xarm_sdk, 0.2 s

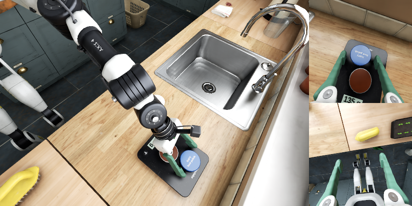R 511 -50 1164, 0 0 -100, 0 -100 0, 124. L 930 306 953, 61 11 -79, 18 -98 0, 94. Camera 896 118 1500, -29 45 -84, 78 62 6
right.set_servo_cartesian([510.5, -50.0, 1163.7, 180.0, 0.0, 0.0])
right.set_gripper_position(850)
left.set_servo_cartesian([930.4, 306.3, 953.4, 179.8, -38.2, 10.3])
left.set_gripper_position(641)

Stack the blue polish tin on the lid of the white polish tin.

right.set_servo_cartesian([510.2, -50.1, 1163.9, 180.0, 0.0, 0.0])
left.set_servo_cartesian([939.2, 308.8, 951.3, 180.0, -39.9, 10.1])
